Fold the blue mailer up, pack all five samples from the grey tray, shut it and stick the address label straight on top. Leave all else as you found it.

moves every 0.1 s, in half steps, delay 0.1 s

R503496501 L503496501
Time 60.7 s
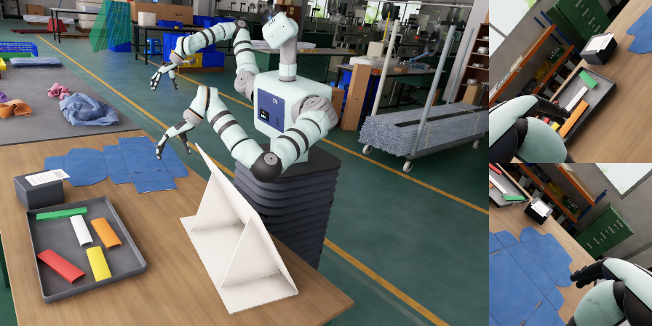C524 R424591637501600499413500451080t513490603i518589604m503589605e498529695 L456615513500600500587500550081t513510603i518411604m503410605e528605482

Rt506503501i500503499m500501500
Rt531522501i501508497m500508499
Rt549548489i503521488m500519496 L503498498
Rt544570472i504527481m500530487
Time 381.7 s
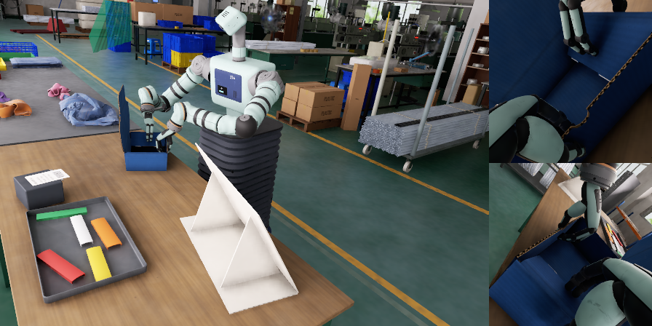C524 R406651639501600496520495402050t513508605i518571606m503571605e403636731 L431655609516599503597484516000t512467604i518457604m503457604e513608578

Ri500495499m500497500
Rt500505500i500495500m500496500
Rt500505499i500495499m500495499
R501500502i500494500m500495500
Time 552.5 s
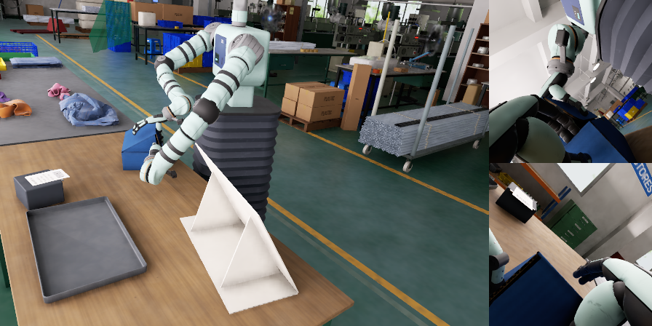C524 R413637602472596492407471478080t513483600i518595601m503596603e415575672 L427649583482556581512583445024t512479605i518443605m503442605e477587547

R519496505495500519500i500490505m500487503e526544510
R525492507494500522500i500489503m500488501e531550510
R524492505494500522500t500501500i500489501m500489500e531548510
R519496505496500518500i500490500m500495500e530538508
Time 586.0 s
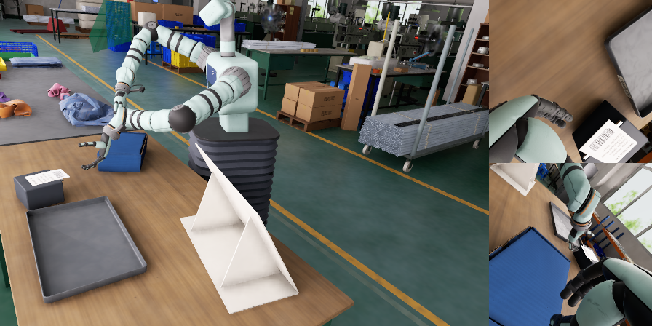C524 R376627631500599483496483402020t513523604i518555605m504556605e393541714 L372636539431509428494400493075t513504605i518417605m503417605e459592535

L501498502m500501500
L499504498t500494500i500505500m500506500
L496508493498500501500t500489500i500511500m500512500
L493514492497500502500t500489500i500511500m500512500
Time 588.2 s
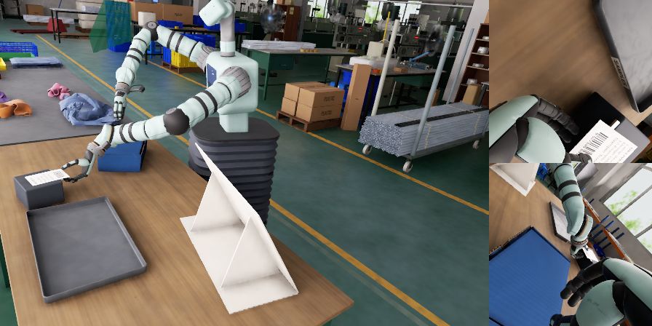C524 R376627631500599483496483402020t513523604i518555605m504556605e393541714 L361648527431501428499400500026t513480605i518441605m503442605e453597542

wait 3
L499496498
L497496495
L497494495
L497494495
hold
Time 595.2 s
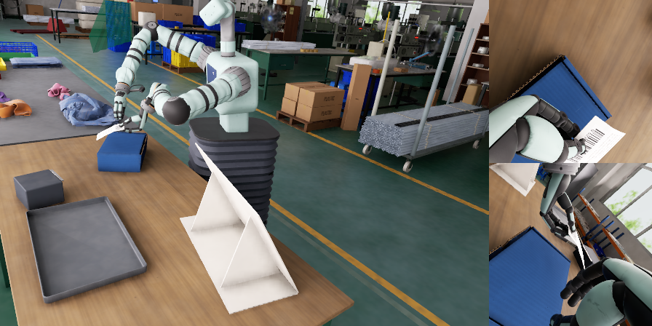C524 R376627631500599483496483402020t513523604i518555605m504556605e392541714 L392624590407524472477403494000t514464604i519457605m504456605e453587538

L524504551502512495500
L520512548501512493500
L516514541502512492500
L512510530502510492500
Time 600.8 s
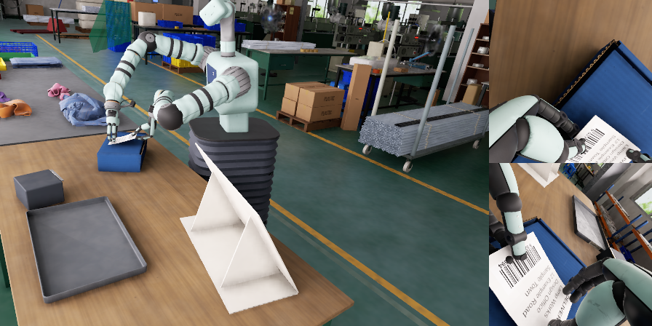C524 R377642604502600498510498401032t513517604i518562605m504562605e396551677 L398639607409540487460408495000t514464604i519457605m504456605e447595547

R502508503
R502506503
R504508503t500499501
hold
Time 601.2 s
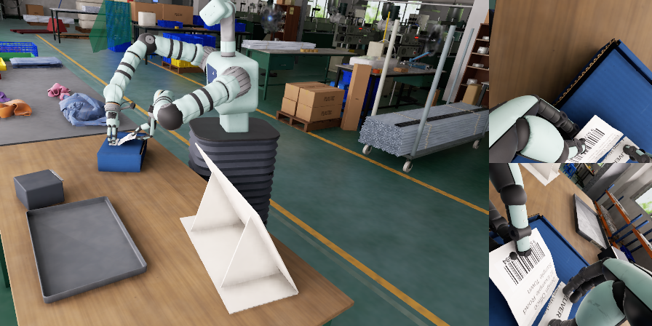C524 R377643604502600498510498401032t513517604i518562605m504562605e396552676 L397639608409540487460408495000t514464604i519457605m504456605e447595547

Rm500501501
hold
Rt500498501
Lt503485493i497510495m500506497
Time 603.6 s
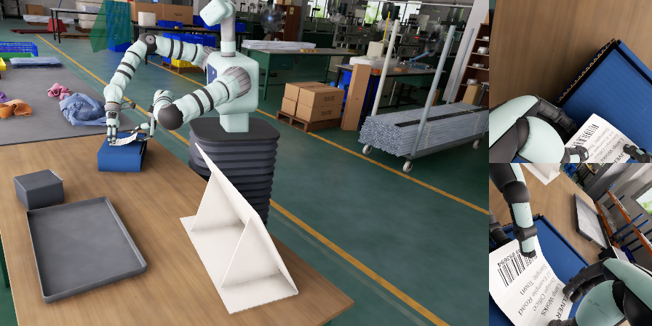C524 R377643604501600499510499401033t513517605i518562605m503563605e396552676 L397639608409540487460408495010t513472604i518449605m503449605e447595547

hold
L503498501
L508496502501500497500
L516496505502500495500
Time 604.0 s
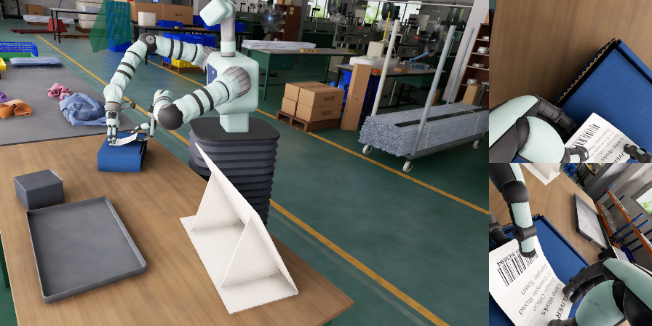C524 R377643604501600499510499401032t513517605i518562605m503562605e396552676 L397639608409540487460408495010t513472604i518449605m503449605e447595547

L524494505502500492500
Rt501496500 L527492503500500488500
L523488496500500488500
L518486487502500487500
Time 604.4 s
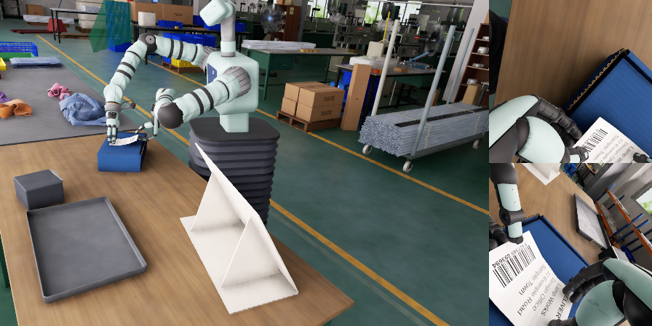C524 R377643604501600499510499401032t513517605i518562605m503562605e396552676 L402638608412546488455411494010t513472604i518449605m503449605e447593546

L515484482502498487500
R502508503 L512482477500500488500
Rt501496501m500501500 L509482475500502491500
L504484475502502495500
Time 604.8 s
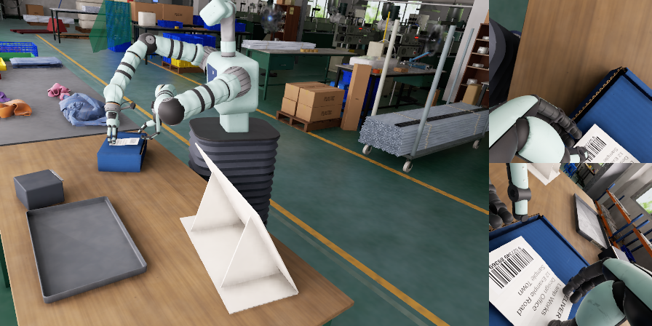C524 R377643604501600499510498401033t513517604i518562605m503562605e396552676 L406635604416554488447416493010t513472604i518449605m503449605e449588542

L501486474500502496500
L501486474500502496500
L501486474501502497500
L501486474499504498500
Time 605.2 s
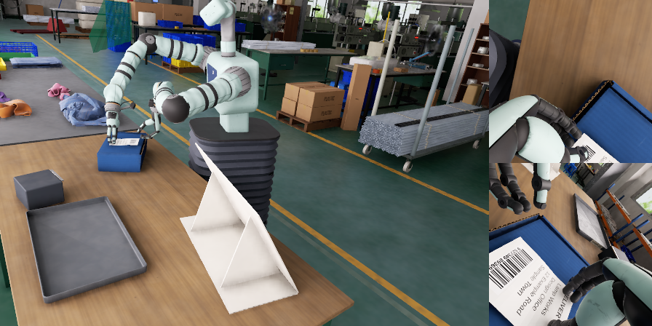C524 R377643604501600499510499401033t513517604i518562605m503562605e396552676 L407633598418557490444418493010t513472604i518449605m503449605e453585537

L501486474499504498500
Rt501495501 L500486472501502497500
L500486472501502497500
L501486474499504498500
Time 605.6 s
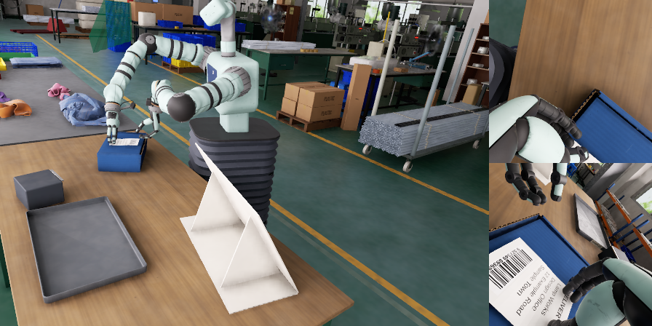C524 R377643604501600499510499401033t513517604i518562605m503563605e396552676 L407630592419558492442419495010t513472604i518449605m503449605e459582533

L502490478
L500492488499502498500
L500494496
hold
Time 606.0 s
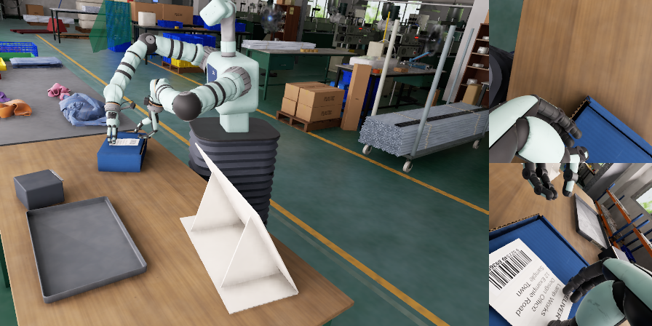C524 R377643604501600499510499401033t513516605i518562605m503563605e396552676 L407628587420559494441420496010t513472604i518449605m503449605e463579530

hold
R505508504
R507508505
R510506506
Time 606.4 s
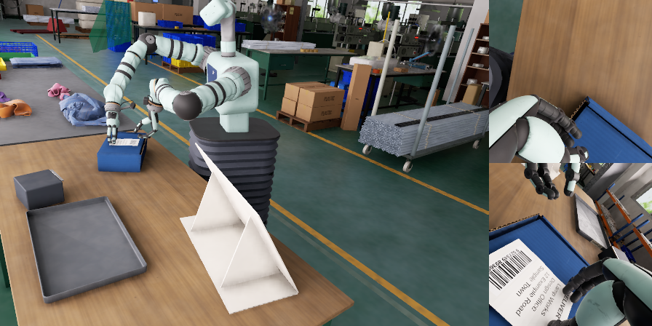C524 R377643604501600499510499401033t512516605i518562605m503563605e396552676 L407628587420560494441420496010t513472604i518449605m503449605e463579530

R513506507
R516506507
R515506506t505496500
R515506506t506497500
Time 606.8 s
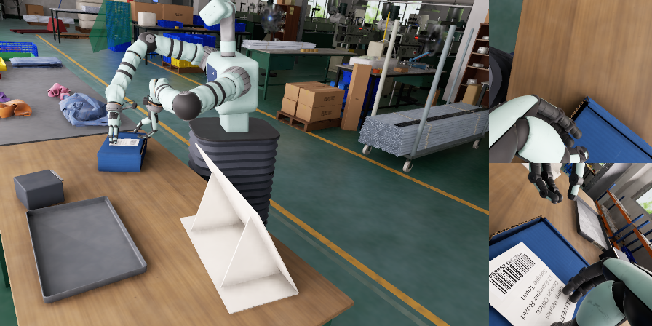C524 R379643604501600499510499401034t509516605i518562605m503563605e396551676 L407628587420560494441420496010t513472604i518449605m503449605e463579530

R515506506t507497500
R514504504t507498501 L501498502
R515504506t507499501
R512504505t503505500i499497500m500499500
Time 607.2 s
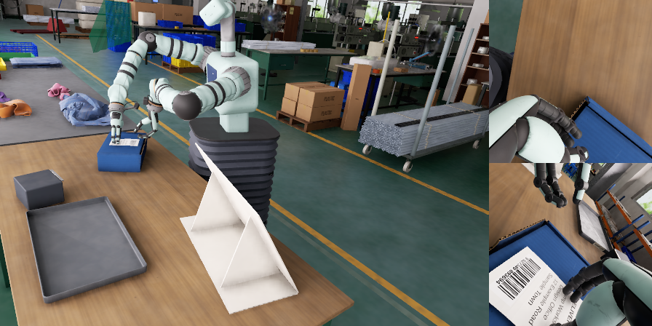C524 R381643604501600499510499401036t512514604i518562605m503563605e396550677 L407628587420560494441420496010t513472604i518449605m503449605e464579530

R509504504t501513498i499492499m500496499
Rt502520496i499488498m500494499
R505504502t501502500i500502500m500501500
hold
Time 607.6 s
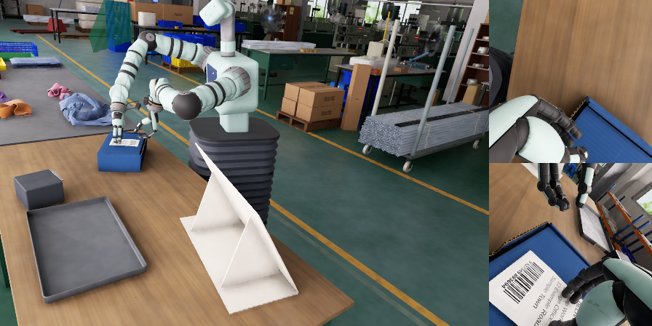C524 R383644605501600499510498401024t512521604i517556604m503559604e396550677 L407628587420560494441420496010t513472604i518449605m503449605e464579530

Rt500489502
R504502503t500489502i501505501m500503501
R506502506t500489502
R508504507t500489501i500501500
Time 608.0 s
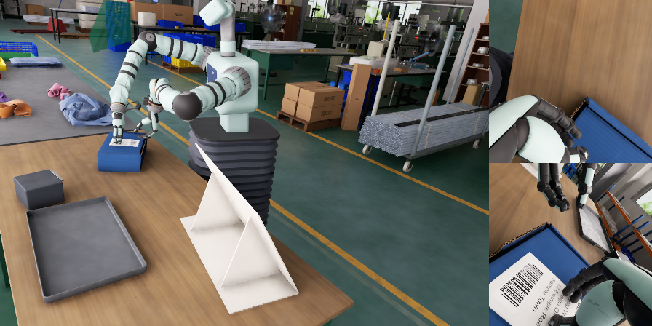C524 R383644604501600498510498401027t513522604i518561605m503562605e396550677 L407628586420560494441420496010t513472604i518449605m503449605e464579529

R511506508t500489501
R516506507m500499500
R516506507t502490501
R515508506
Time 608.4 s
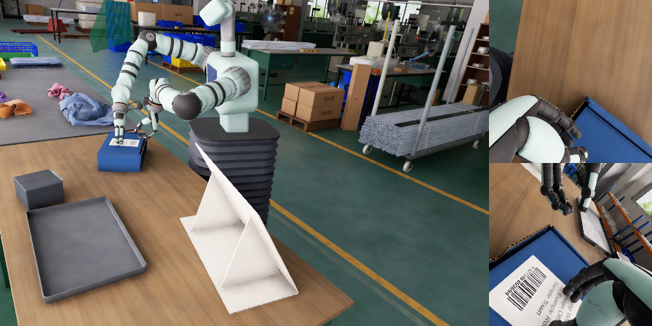C524 R385644605501600498510498401034t511516604i518562605m503563605e396549678 L407628586420560494441420496010t513472604i518449605m503449605e464579530

R516508507
R518508508t505495501
R517508506t507496501
R516508505t508498501
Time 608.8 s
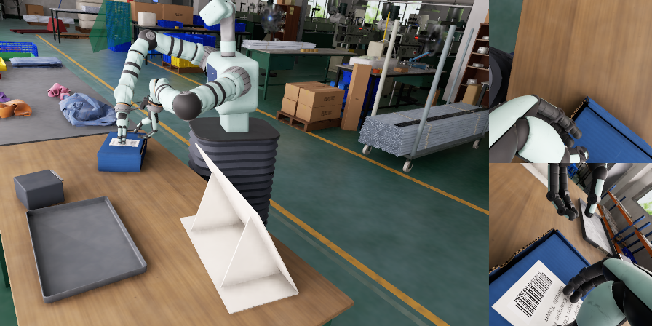C524 R387644605501600499510499401037t509513604i518562605m503562605e396548678 L407628586420560494441420496010t513472604i518449605m503449605e464579530

R517508506
R519508505t509501501
R518508504t510502501
R518508504t510503501
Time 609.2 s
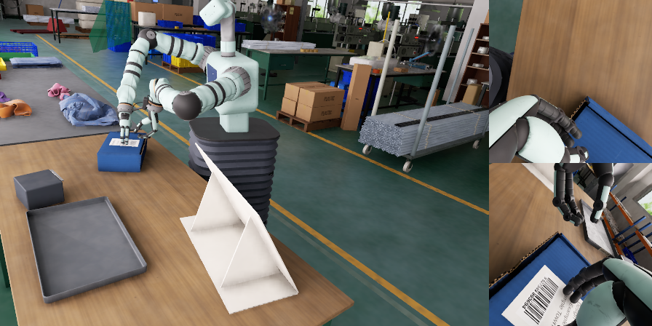C524 R390644606501600499510499401038t509511605i518562605m503562605e396547678 L407628587420560494441420496010t513472604i518449605m503449605e464579530

R519508505t510505500
R519508505t510505500
R518508504t509506500
R518508504t508506500
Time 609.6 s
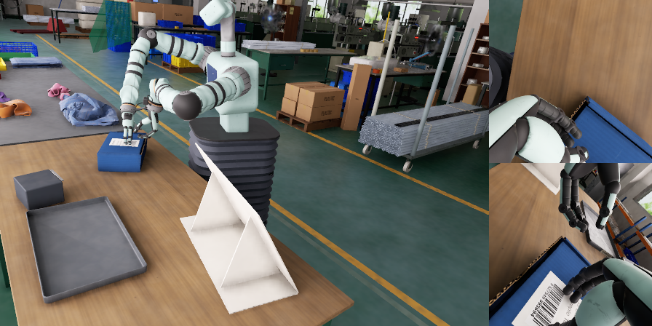C524 R393644606501600499510499401037t513513605i518562605m503562605e397547678 L407628587420560494441420496010t513472604i518449605m503449605e464579530

R516508505
R516508505t506505499
R518508504t505505499
R518508504
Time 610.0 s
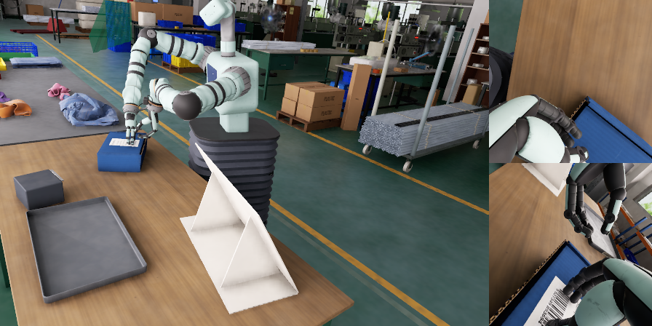C524 R396644607501600499510499401033t515516605i518562605m503562605e397546678 L407628587420560494441420496010t513472604i518449605m503449605e464579530

R515506503
R513506502t503501500
Rt502500500m501501500
hold
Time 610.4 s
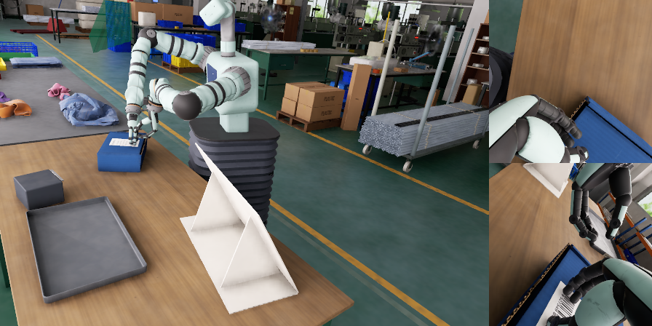C524 R398644607501600498510498401030t515519604i518562605m503561605e396546678 L407628587420560494441420496010t513472604i518449605m503449605e464579530

Rt502499500
Rt501499501
R504506503t500501501i500498500m500498501
R500506504t498507500i500492500m500492500
R496506505t498510500i500489500m500488500
R490506503t498504500i500495500m500496500
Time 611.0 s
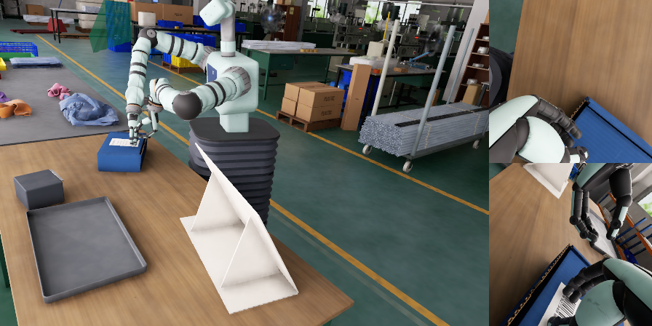C524 R398644607501600498510498401028t515520604i518560605m504560605e396546678 L407628587420559494441420496010t513472604i518449605m503449605e464579530

R484506500t499517495i500492497m500496498
R483504498t501530487i499483493m500492496
R483502498t502537480i499477489m500487495
R486500499t503526485i499483492m500490497
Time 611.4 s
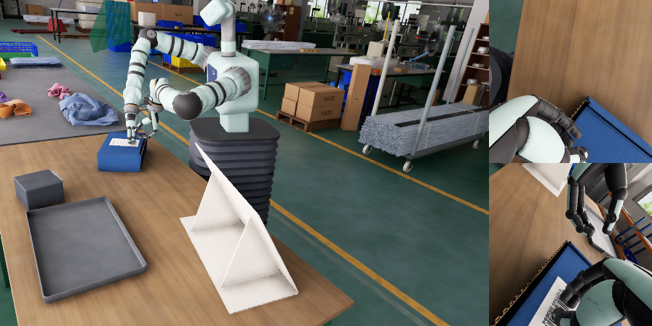C524 R395644607502600498510498401002t515535601i517548603m504551603e396547679 L407628587420560494441420496010t513472604i518449605m503449605e464579530

R488498502i500483492m500494498
R488498502t503517490i498483492m500495498
R487498501t499485507i499504503m500506504
R487498501t501496503i500499500m500502502
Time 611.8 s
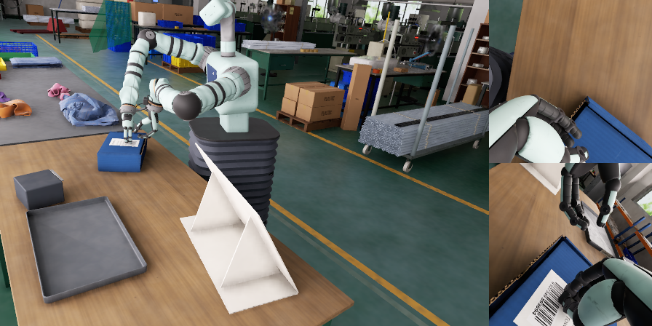C524 R392645606502600498510498401000t513544598i518546603m504544601e396548679 L407628587420559494441420496010t513472604i518449605m503449605e464579529

R485500502t500486506i500504502m500506503
R484502500i499503502
R484500500i500504502
R484502500t499492502m500504502
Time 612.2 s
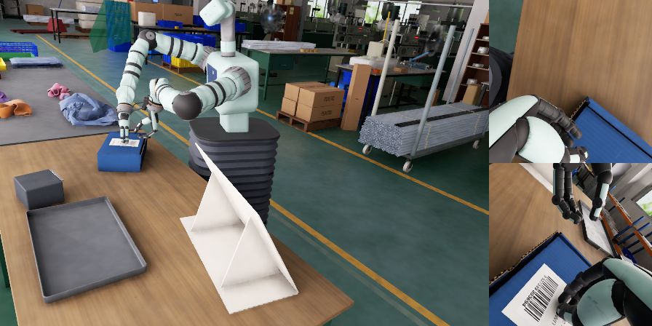C524 R389644606502600498510498401000t514535603i518547604m504548604e396549679 L407628587420559494441420496010t513472604i518449605m503449605e464579530

R484502500t498493502i500504501
R485502502t497493501
R485504502
R485504502t496494501
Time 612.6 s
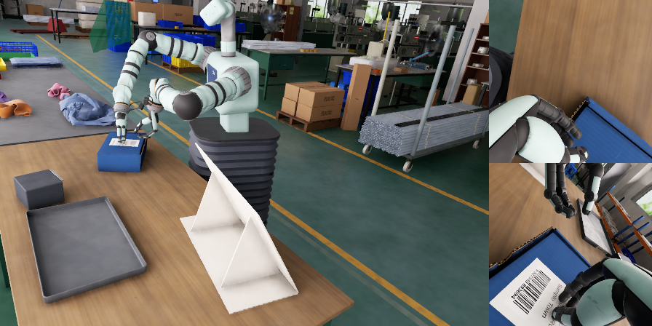C524 R386644605502600498510498401007t515530604i518551606m504550605e396549678 L407628587420560494441420496010t513472604i518449605m503449605e464579530

R485504502
R484504500t495496501i499500500
R482506501i500499500
R483506503t494497500
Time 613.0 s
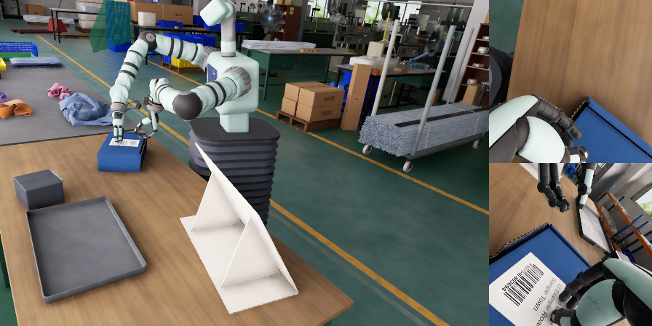C524 R383643605502600498510498401011t515528605i518552606m504551605e396550677 L407628587420559494441420496010t513472604i518449605m503449605e464579530

R484506500t494497500i500498499m499500501
R484506500t494497500
R483506503
R485506502t495499500
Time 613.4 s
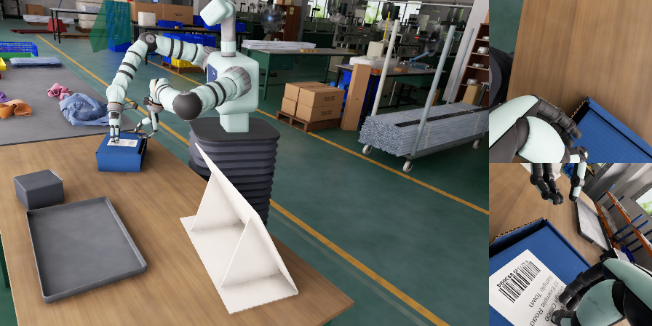C524 R379643604502600498510498401009t513528604i517550605m503550605e396551677 L407628587420559494441420496010t513472604i518449605m503449605e463579530

R489506501m500501501
R495506503
Rm500502501
hold
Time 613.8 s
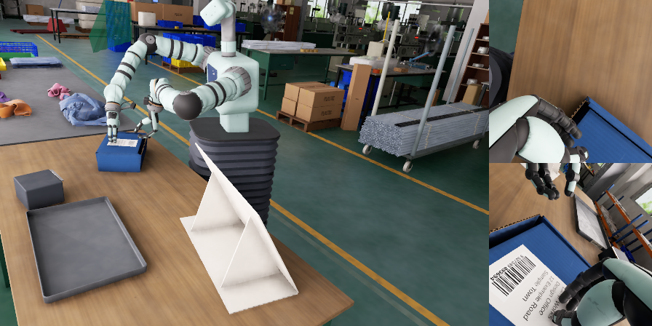C524 R377643604502600498510498401008t513529605i517549605m503549605e396552676 L407628587420559494441420496010t513472604i518449605m503449605e463579530

Rt495499501m500502501
hold
R499506503
R504506503
R506506503t495498500
R507506505
R509506504t497498500m501501500
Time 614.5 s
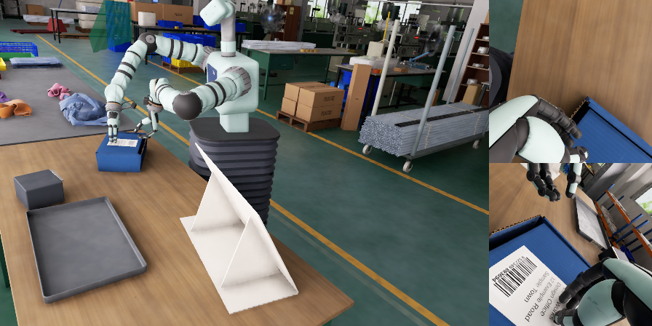C524 R378643604501600498510498400007t510529605i517549605m503550606e396552676 L407628587420560494441420496010t513472604i518449605m503449605e463579530

R511506503t499497500
R514506504t501497500
R514506504t503497501m500501500
R514506504t506497501
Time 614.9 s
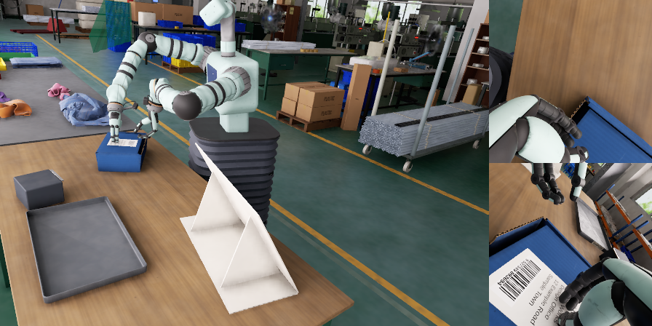C524 R380644605501600498510498401007t506529604i517549605m504550605e396551677 L407628587420560494441420496010t513472604i518449605m503449605e463579530

R516504505t507497501
R515504503t509497501
R509504504t509497501
Rt509498501
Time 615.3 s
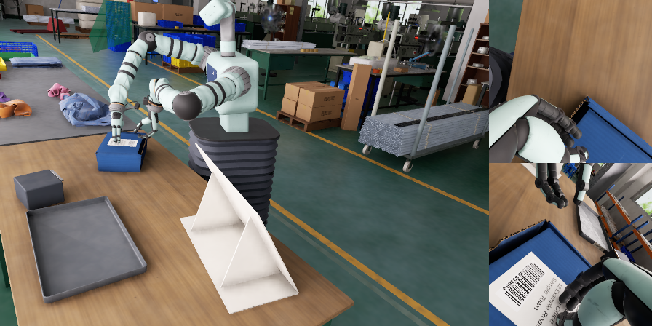C524 R382644605501600498510498401009t509528604i517549605m504550605e396550677 L407628587420560494441420496010t513472604i518449605m503449605e464579530

R506504503t507498501m499500500
Rt507498501
hold
R504504503m500499500 L502498503
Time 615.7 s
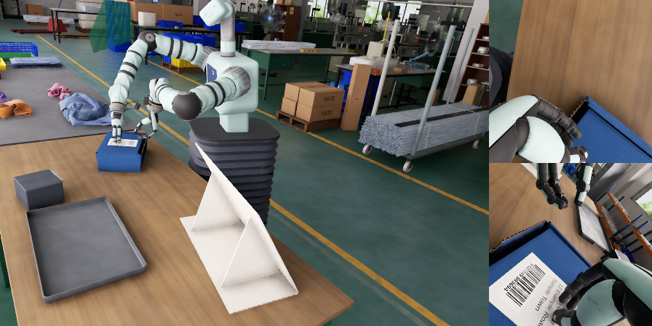C524 R382644605501600498510498401008t514529604i517549605m503551605e396550677 L407628587420560494441420496010t513472604i518449605m503449605e464579530

R501498502 L507502508
R497490502t503498501 L511504512500498500500
R488480500t501499501 L515508519
R484474500t497501500 L518510524500498500500
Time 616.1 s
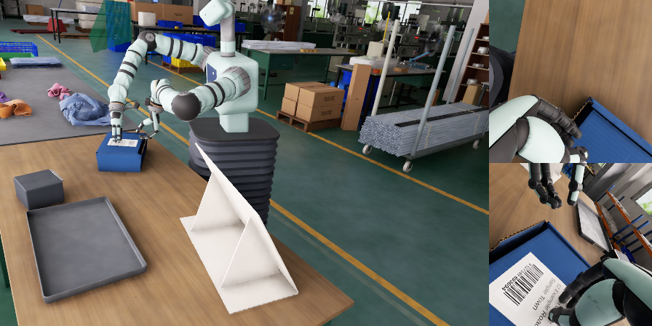C524 R381643605502600498510498401010t518527605i517549605m503550605e396550677 L409629588420560493441420496010t513472604i518449605m503449605e463580530

R480482497t496502499 L521512525e491520509
R475490496501500497500t496502499 L523512524500498500500e491522509
R472492495 L520514523
R470494496499500498500 L516516521500498500500
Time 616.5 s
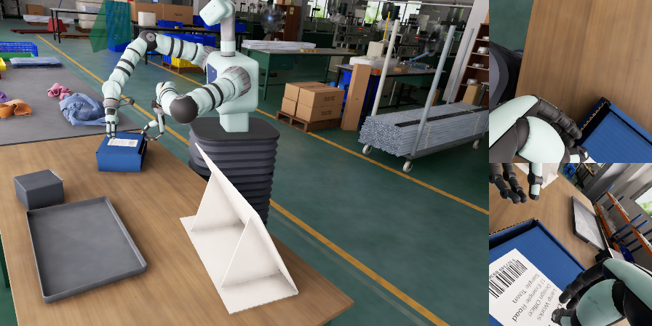C524 R376640604503600499510498401008t514529604i517549605m503550605e397549676 L413633593420559492441420495010t513472604i518449605m503449605e461583532

R470492496499500498500t499500500 L513518523
R471492498 L511520524
R471494498500500500500e495530496 L510522522
R470496496499500498500e494538497 L511524524
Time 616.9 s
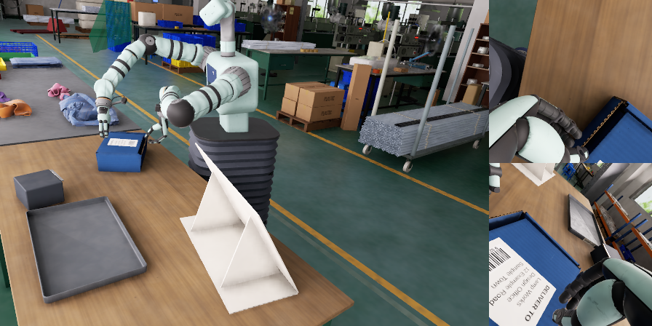C524 R368638602504600499510498401008t513529604i517549605m503550605e397553674 L415637597420559492441420494010t513472604i518449605m503449605e458587535

R472500495e497540495 L508522523
R475508496500500500500e498544492 L507522521
R475508496e502546487 L506522519
R476512495e504550486 L504526516
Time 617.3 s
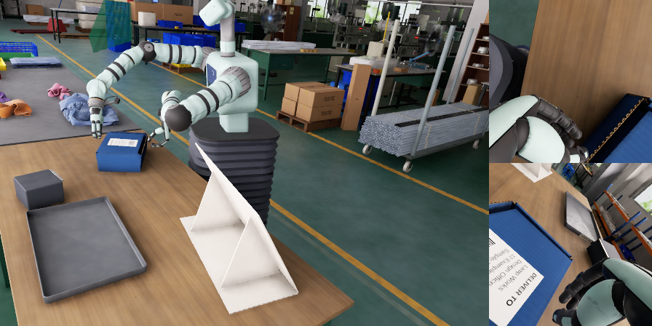C524 R362640601506600499511498401008t513529604i517549605m503550605e396561674 L417643602420560492441420494010t513472604i518449605m503449605e456593538

R486516496e504548491 L501524513
R498526501 L500528512
R505526504 L495526512
R510526506 L491524509
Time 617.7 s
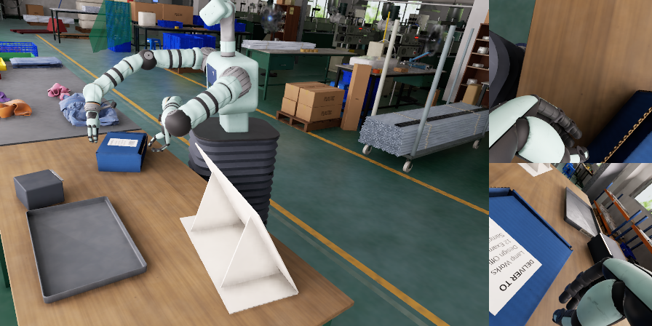C524 R359645600505600499511498401008t513529604i517549605m503550605e396569672 L416650605420560492441420494010t513472604i518449605m503449605e455598541

R512514505 L491516505
R514506504 L491506500
R511500503 L494500501
hold
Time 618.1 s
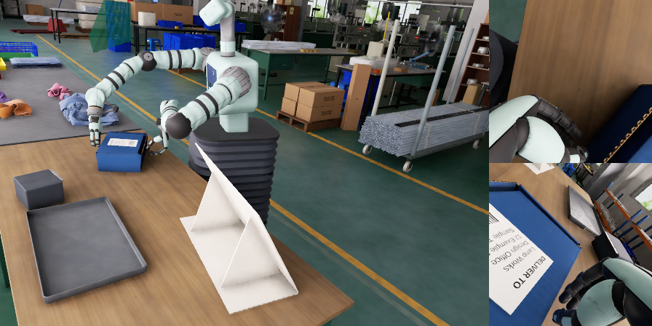C524 R361649600505600499510498401008t513529604i517549605m503550605e396571672 L414653605420560492441420494010t513472604i518449605m503449605e455601543

hold
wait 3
R503496505
hold
hold
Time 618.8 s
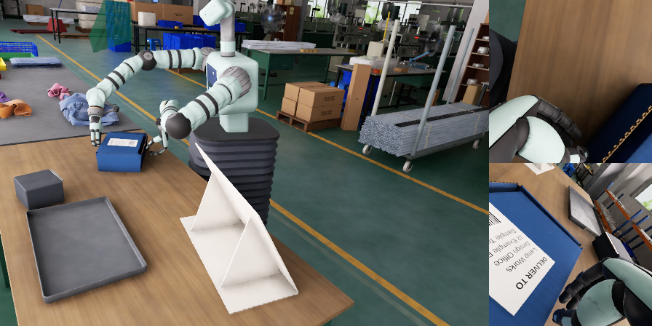C524 R361648601505600499510498401008t513529604i517549605m503550605e396570673 L414653605420559492441420494010t513472604i518449605m503449605e455601543

hold
R505498502
R508498502 L500498500
R509496504 L498498501
R509494504 L497496502
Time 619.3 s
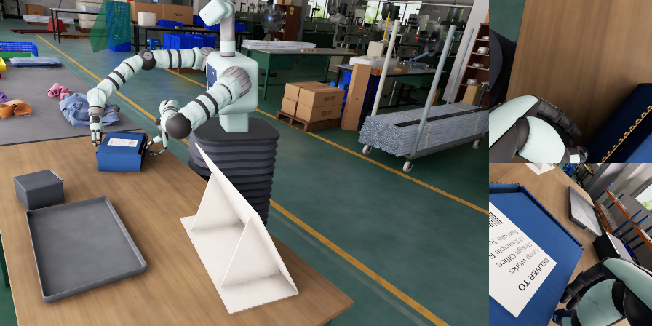C524 R362649601505600499510498401008t513529604i517549605m503550605e396570673 L414653605420559492441420494010t513472604i518449605m503449605e455601543

R511494503 L497496502
R511496503 L497496502
R511496503i501500500 L496496500
R511496503i501500501 L493496499t499503501
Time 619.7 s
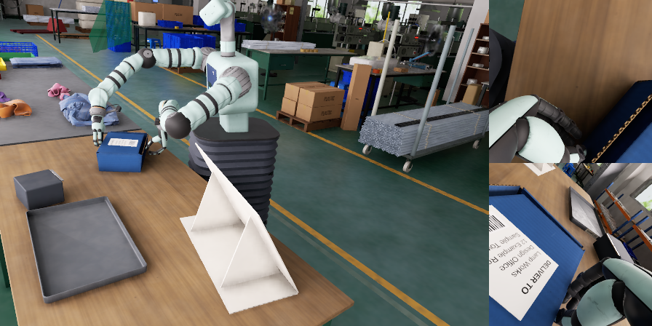C524 R364648601505600499510498401008t513529604i517549605m503550605e395568674 L413653605420560492441420494008t513469603i518449605m503449605e455601543

R511498503 L493498499
R511498503 Lt500506502
R508498502i501500500
Lt500507502
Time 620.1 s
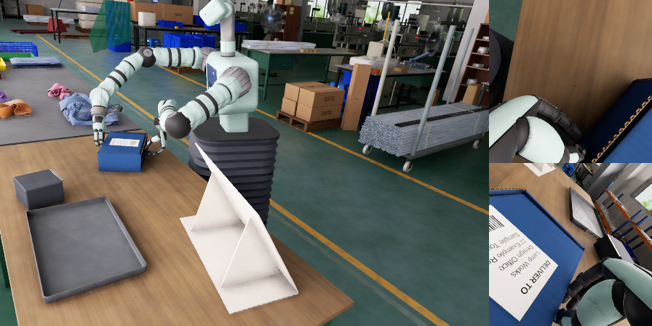C524 R365648601505600499510498401008t513529604i517550606m503550605e395567675 L412653605420560492441420494007t513469603i518449605m503449605e455601543

Lt500508502
hold
Ri501500499 Lt500509502
hold
Lt500510502
Ri501500500 L496496500
R508498502 L493496499t500510502
